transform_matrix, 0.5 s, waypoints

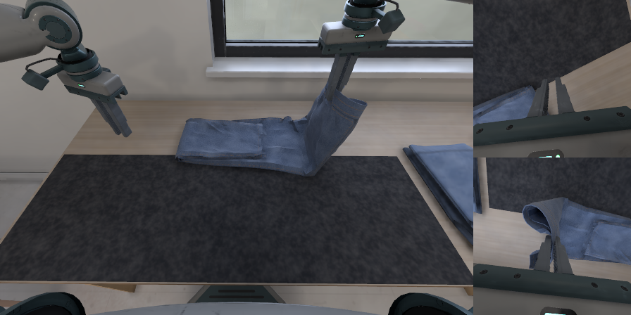R 594 -259 243, 0 -7 -100, 0 100 -7, 7. L 528 318 172, 0 0 -100, 35 94 0, 16. Base. Head 0 52. Camera 131 0 554, 62 0 -79, 0 -100 0
right matrix: -1.000 0.004 -0.001 0.594 0.004 0.997 -0.072 -0.259 0.001 -0.072 -0.997 0.243; gripper: 0.007
left matrix: -0.938 0.346 0.001 0.528 0.346 0.938 0.001 0.318 -0.001 0.001 -1.000 0.172; gripper: 0.016
base: 0.000 0.000 0.000
head: 0.002 0.900

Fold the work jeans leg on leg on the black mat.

right matrix: -1.000 0.004 -0.003 0.595 0.004 0.995 -0.101 -0.210 0.002 -0.101 -0.995 0.259
left matrix: -0.938 0.346 0.002 0.528 0.346 0.938 0.000 0.319 -0.001 0.001 -1.000 0.171
